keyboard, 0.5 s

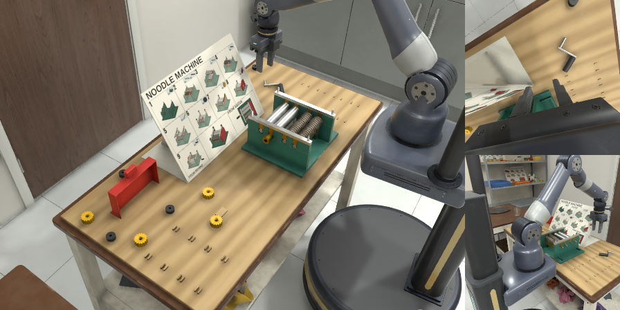R 121 877 1372, 0 100 0, 70 0 71, 44. Base. Camera 1791, 1 69 73, 100 -1 0

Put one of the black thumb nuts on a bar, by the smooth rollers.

> a12 f26 w130 e3
